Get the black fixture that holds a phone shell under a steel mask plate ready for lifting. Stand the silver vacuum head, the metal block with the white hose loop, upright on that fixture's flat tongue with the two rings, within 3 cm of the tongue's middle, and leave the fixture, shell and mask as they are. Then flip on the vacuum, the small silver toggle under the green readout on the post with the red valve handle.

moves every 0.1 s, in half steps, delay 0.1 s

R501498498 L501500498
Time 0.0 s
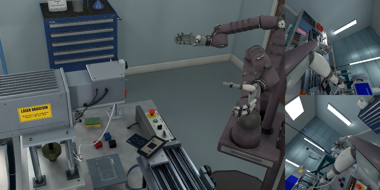C534 R564703698430494429429498571114t515476637i521609641m504609641r487610636l472611618e698672695 L590684528402497481483473595114t515524637i521391641m504391641r487390636l472389618e650701651

hold
Li501500500r500512501l500503502
Li502500500m501500500r501549491l498528508
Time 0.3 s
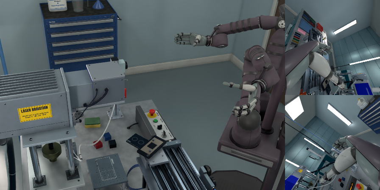C534 R564703698430494429429498571114t515476637i521609641m504609641r487610636l472611618e698672695 L590684528402497481483473595114t515524637i521391641m504391641r487390636l472389618e650701651

Li502500500m502500500r502571464l501567494
Lr504559438l505575459
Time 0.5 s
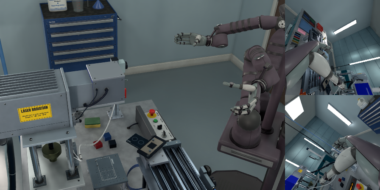C534 R564703698430494429429498571114t515476637i521609641m504609641r487610636l472611618e698672695 L590684528402497481483473595114t515524637i523391641m505391641r488425632l471408625e650701651

Li501500500r502527452l506545439
hold
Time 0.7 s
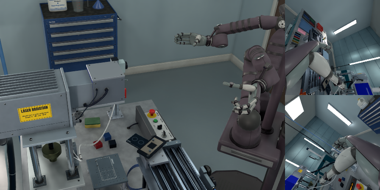C534 R564703698430494429429498571114t515476637i521609641m504609641r487610636l472611618e698672695 L590684528402497481483473595114t515525637i523391641m506391641r490467586l475468595e650701651

Lr501501492l502499484
Lr500500493l501498495
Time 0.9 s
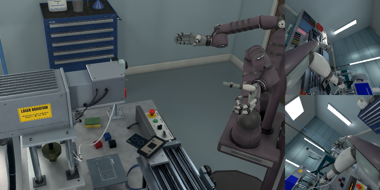C534 R564703698430494429429498571114t515476637i521609641m504609641r487610636l472611618e698672695 L590684528402497481483473595114t515525637i524391641m506391641r491468576l477470566e650701651

hold
L498498493r500499498
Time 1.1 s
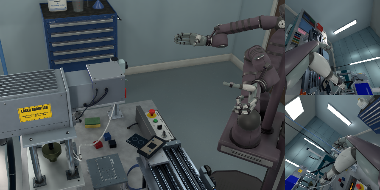C534 R564703698430494429429498571114t515476637i521609641m504609641r487610636l472611618e698672695 L590684528402497481483473595114t515525637i524391641m506391641r491469571l478469564e650701651

L498496489
L494492481
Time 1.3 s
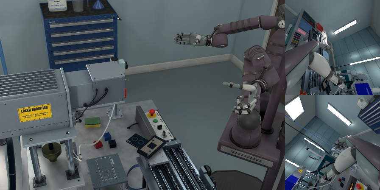C534 R564703698430494429429498571114t515476637i521609641m504609641r487610636l472611618e698672695 L590683528402497481483473595114t515525637i524391641m506391641r491468570l477468563e650701651

L492488474501500503500
L487484466e513466469
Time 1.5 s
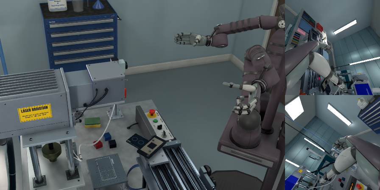C534 R564703698430494429429498571114t515476637i521609641m504609641r487610636l472611618e698672695 L590683527402497481483473595114t515525637i524391641m506391641r491468570l477468563e650700650

L484482456502500505500e518460460
L478482448e519452452
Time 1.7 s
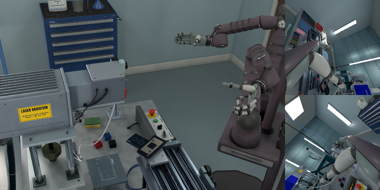C534 R564703698430494429429498571114t515476637i521609641m504609641r487610636l472611618e698672695 L588682524402496481483473595114t515525637i524391641m506391641r491468570l477468563e651697648

L474482442502498505500e518448443
L467480436e517444434
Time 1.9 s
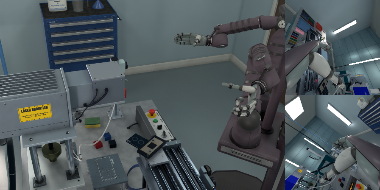C534 R564703698430494429429498571114t515476637i521609641m504609641r487610636l472611618e698672695 L587680520402495481483472595114t515525637i524391641m506391641r491468570l477468563e653694644

L459482429502500505500e516440423
L451482422502500505500e514436412
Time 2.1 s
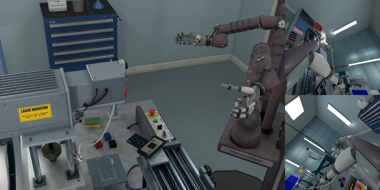C534 R564703698430494429429498571114t515476637i521609641m504609641r487610636l472611618e698672695 L584679515402494481483471594114t515525637i524391641m506391641r491468570l477468563e654690640

L442486416504500506500e509436401
L433490413504500506500e505436394
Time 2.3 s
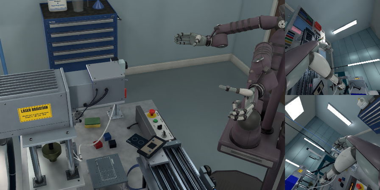C534 R564703698430494429429498571114t515476637i521609641m504609641r487610636l472611618e698672695 L580677509402493481484470594114t515525637i524391641m506391641r491468570l477468563e655685633

L423496412504500506500e502440386
L413500410e496442378
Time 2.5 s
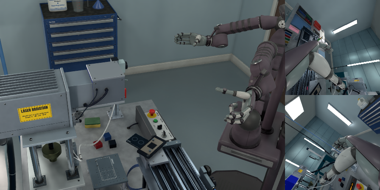C534 R564703698430494429429498571114t515476637i521609641m504609641r487610636l472611618e698672695 L575676503402492481485469594114t515525637i524391641m506391641r491468570l477468563e656679625

L402506411499500502500e490448370
L391510411494498500500e482454363
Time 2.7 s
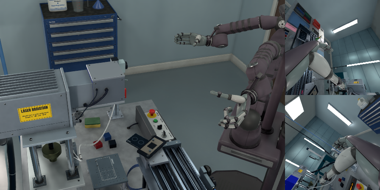C534 R564703698430494429429498571114t515476637i521609641m504609641r487610636l472611618e698672695 L568676496402491481485468594114t515525637i524391641m506391641r491468570l477468563e656675616

L381518416491498497500
L370524423489498496500
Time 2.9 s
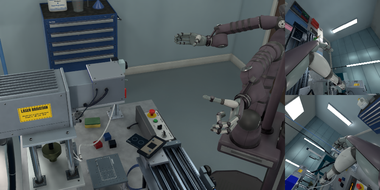C534 R564703698430494429429498571114t515476637i521609641m504609641r487610636l472611618e698672695 L560677489402491482485470594114t515525637i524391641m506391641r491468570l477468563e655671605

L363534431487496494500
L355542443488496492500e442486361
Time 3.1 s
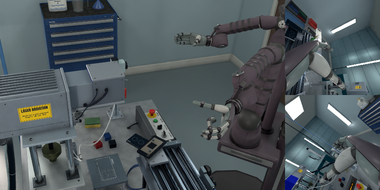C534 R564703698430494429429498571114t515476637i521609641m504609641r487610636l472611618e698672695 L550679483402492482484473595114t515525637i524391641m506391641r491468570l477468563e652668594

L348552456488496492500
R500500500 L344560469489496490500
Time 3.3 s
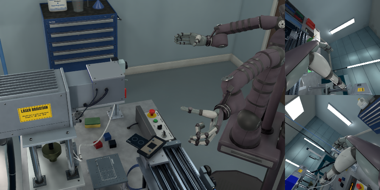C534 R564703698430494429429498571114t515476637i521609641m504609641r487610636l472611618e698672695 L538682478402494481483476596114t515525637i524391641m506391641r491468570l477468563e648667583

L341568483491496488500e412514382
L340572497491496488500e403520396
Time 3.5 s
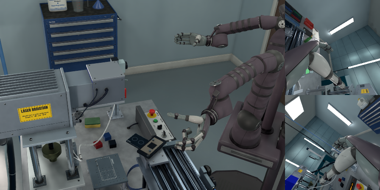C534 R564703698430494429429498571114t515476637i521609641m504609641r487610636l472611618e698672695 L526687476402496480481480596114t515525637i524391641m506391641r491468570l477468563e642666573

L343578513492494487500e398528405
L347584527492494487500
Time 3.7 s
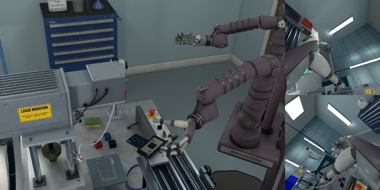C534 R563703698430494429429498571114t515476637i521609641m504609641r487610636l472611618e698672695 L514693475402499479480482596114t515525637i524391641m506391641r491468570l477468563e635668564

L353586540493496485500
L362588549493496485500
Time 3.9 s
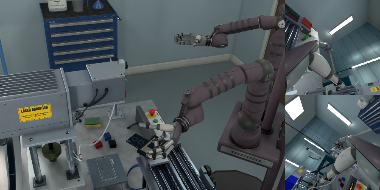C534 R563703698430494429429498571114t515476637i521609641m504609641r487610636l472611618e698672695 L499701478403503477477486596114t515525637i524391641m506391641r491468570l477468563e622672555

L371588559493496485500
L382588565495496485500
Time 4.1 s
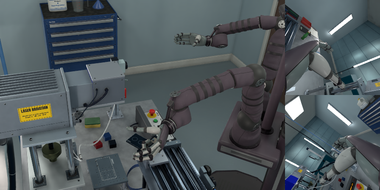C534 R563703698430494429429498571114t515476637i521609641m504609641r487610636l472611618e698672695 L488709482403507476476489596114t515525637i524391641m506391641r491468570l477468563e614675551

L392586573495496485500
L405580573495496485500
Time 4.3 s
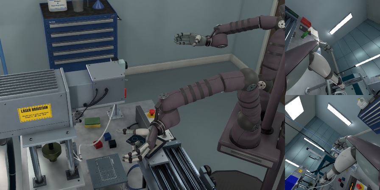C534 R563703698430494429429498571114t515476637i521609641m504609641r487610636l472611618e698672695 L481714486404510476475491596114t515525637i524391641m506391641r491468570l477468563e610677550

L416576577496498486500e414544498
L428570572496498486500
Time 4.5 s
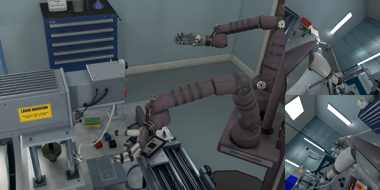C534 R563703698430494429429498571114t515476637i521609641m504609641r487610636l472611618e698672695 L472722493404514474473494596114t515525637i524391641m506391641r491468570l477468563e600682548

L440564570496498486500
L449554563496498488500
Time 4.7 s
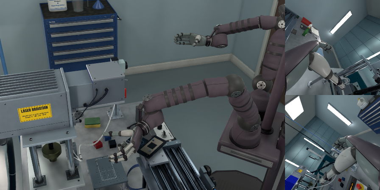C534 R563703698430494429429498571114t515476637i521609641m504609641r487610636l472611618e698672695 L468727497405517474473495596114t515525637i524391641m506391641r491468570l477468563e597684548

L460546554497498490500
L469538546498498493500
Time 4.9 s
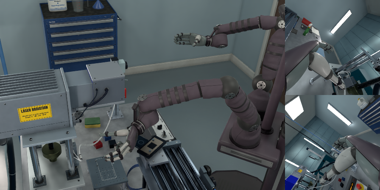C534 R563703698430494429429498571114t515476637i521609641m504609641r487610636l472611618e698672695 L464731502406520473472497596114t515525637i524391641m506391641r491468570l477468563e592686549

L479528537498500493500
L486520527
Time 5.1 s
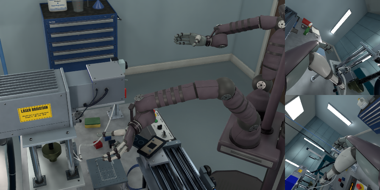C534 R563703698430494429429498571114t515476637i521609641m504609641r487610636l472611618e698672695 L461734506406522472471498596114t515525637i524391641m506391641r491468570l477468563e588689549

L492510516499500497500
hold
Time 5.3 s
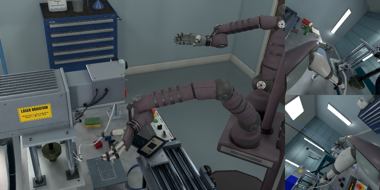C534 R563703698430494429429498571114t515476637i521609641m504609641r487610636l472611618e698672695 L460736508407523472472499596114t515525637i524391641m506391641r491468570l477468563e586690550

L501498503
hold
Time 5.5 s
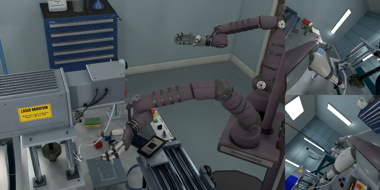C534 R563703698430494429429498571114t515476637i521609641m504609641r487610636l472611618e698672695 L459737508407523472471500596114t515525637i524391641m506391641r491468570l477468563e586690550

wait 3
L504496499
L506496500
hold
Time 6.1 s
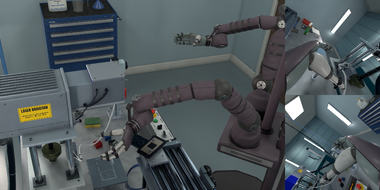C534 R563703698430494429429498571114t515476637i521609641m504609641r487610636l472611618e698672695 L460737508407523472471500596114t515525637i524391641m506391641r491468570l477468563e586690550

hold
hold
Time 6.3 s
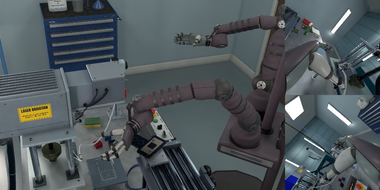C534 R563703698430494429429498571114t515476637i521609641m504609641r487610636l472611618e698672695 L460737508407523472471500596114t515525637i524391641m506391641r491468570l477468563e586690550

L500496500t500499500i500501500m500501500
L485500495t500489502i500512500m500512500
L469506487501498503500t500486502
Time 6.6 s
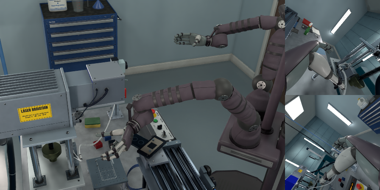C534 R563703698430494429429498571114t515476637i521609641m504609641r487610636l472611618e698672695 L460737508407523472471500596114t515525637i524391641m506391640r491468570l477468563e586690550

L444514478t500485502i500511500m500512500
L427520472501496503500t500494502i500501500m500501500
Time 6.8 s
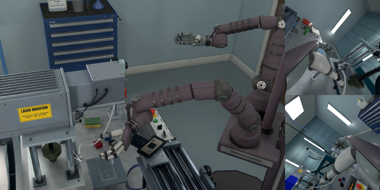C534 R563703698430494429429498571114t515476637i521609641m504609641r487610636l472611618e698672695 L458737507407523472471499596101t515517639i524401641m506400641r491468570l477468563e584691550

L418520474t500487504i499507500m500507499r500500498l500500498
L420516481501498503500t500500498i500505500m500504500r499500500l501500500
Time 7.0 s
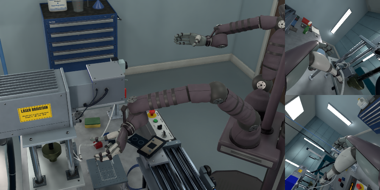C534 R563703698430494429429498571114t515476637i521609641m504609641r487610636l472611618e698672695 L453738505407522471470499595090t515509641i524404641m506404641r491468570l477468563e580696550

L428510488t500501497r500500501
L436508495t500495500i500507500m500508500r500500499l500500499
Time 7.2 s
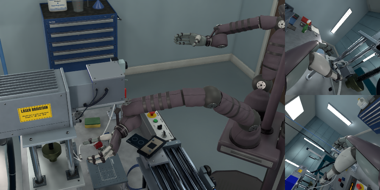C534 R563703698430494429429498571114t515476637i521609641m504609641r487610636l472611618e698672695 L446740503407522470469498595080t515503642i523408641m506408640r491468569l478468562e574702550

L445508500501500498500t500501499i500500499m500501500r501500500l499500500
L452512504502500494500i500498500
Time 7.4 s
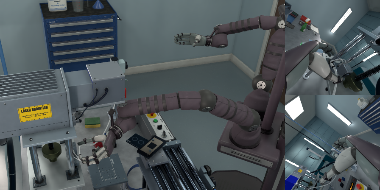C534 R563703698430494429429498571114t515476637i521609641m504609641r487610636l472611618e698672695 L440741503407522470469498595080t515505640i524410641m506410640r491468570l478468562e570707551

L460514505503500491500r500500501l500500501
L468514506503500491500
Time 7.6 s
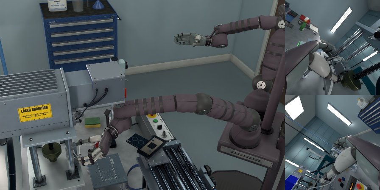C534 R563703697430494429429498571114t515476637i521609641m504609641r487610636l472611618e698672695 L436742503407523470469498595080t515505640i524410640m506410640r492468569l477468562e566711552

L482510504503500492500t500501500
hold
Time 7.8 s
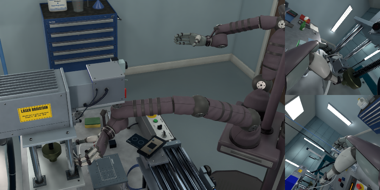C534 R563703698430494429429498571114t515476637i521609641m504609641r487610636l472611618e698672695 L433744503408526470469498595083t515507640i524408641m506409640r491468570l478468563e564715552

L499500502
hold
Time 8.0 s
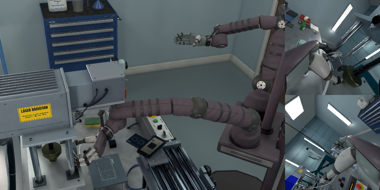C534 R563703698430494429429498571114t515476637i521609641m504609641r487610636l472611618e698672695 L432745503409528471469498595084t515507640i524408641m506409640r491468570l478468563e563717553

hold
hold
Lt500488500i500512500m500512500
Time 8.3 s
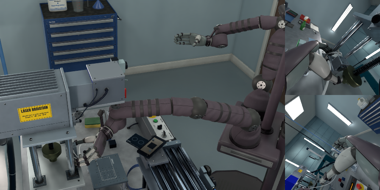C534 R563703697430494429429498571114t515476637i521609641m504609641r487610636l472611618e698672695 L432745503409528471469498595084t515508640i524408641m506409640r491468570l478468563e563717553

hold
Lt500489500i500512500m500512500
